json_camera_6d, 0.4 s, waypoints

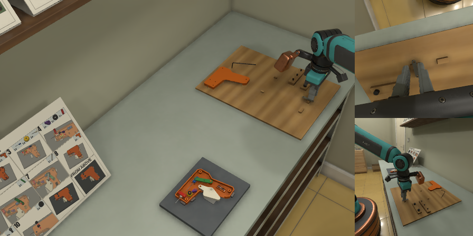R 484 -85 1451, 4 69 73, -62 59 -52, 17. Camera 1060, -4 -69 -73
{"arm": {"position": [0.484, -0.085, 1.451], "rotation": [0.785, 0.429, -0.446, -0.618, 0.586, -0.524], "gripper": 0.017}}

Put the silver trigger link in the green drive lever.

{"arm": {"position": [0.484, -0.071, 1.465], "rotation": [0.785, 0.430, -0.446, -0.618, 0.586, -0.524], "gripper": 0.017}}
